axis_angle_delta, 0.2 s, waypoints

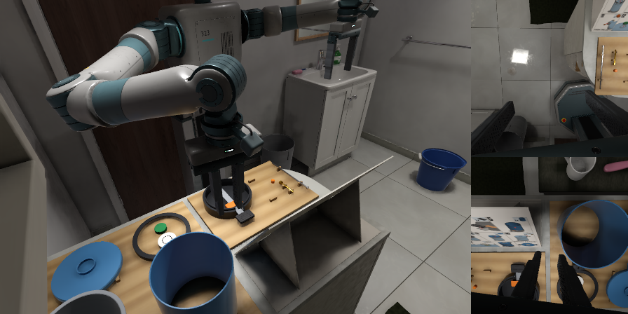R 659 -408 279, -3 2 -100, -29 -96 -1, 30. L 495 269 379, 0 0 -100, 1 -100 0, 128. Base. Camera 968 -635 655, -64 53 -56, 66 75 -5

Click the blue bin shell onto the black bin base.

right position: 3.4 -3.6 -3.8; rotation: -0.22 -0.68 -0.70 2.9; gripper: 3.1
left position: 0.0 0.0 0.0; rotation: -0.85 0.52 0.08 0.1
base: 0.0 0.0 0.0
